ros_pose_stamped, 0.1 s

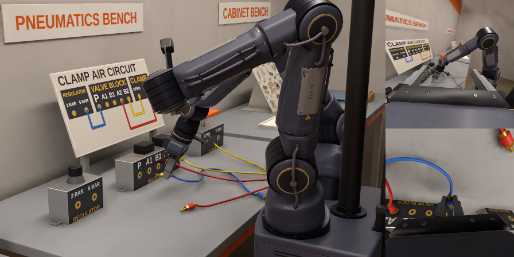R 528 -34 65, 36 10 -93, -27 96 0, 15. L 307 248 400, 33 -94 -7, -94 -33 5, 110. Base. Camera -309 1337 587, 47 -85 -23, -88 -48 0
right_pose: {position: {x: 0.5284, y: -0.0343, z: 0.0651}, orientation: {x: -0.136, y: 0.973, z: 0.026, w: 0.187}}
right_gripper: {position: 0.0147}
left_pose: {position: {x: 0.3071, y: 0.2477, z: 0.4004}, orientation: {x: 0.607, y: -0.406, z: 0.547, w: 0.410}}
left_gripper: {position: 0.1100}
base: {forward: 0.0000, left: 0.0000, turn_left: 0.000}

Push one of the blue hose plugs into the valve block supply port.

right_pose: {position: {x: 0.5452, y: -0.0332, z: 0.0584}, orientation: {x: -0.057, y: 0.980, z: 0.012, w: 0.193}}
right_gripper: {position: 0.0000}
left_pose: {position: {x: 0.3073, y: 0.2476, z: 0.4005}, orientation: {x: 0.606, y: -0.407, z: 0.547, w: 0.410}}
base: {forward: -0.0001, left: 0.0000, turn_left: 0.000}
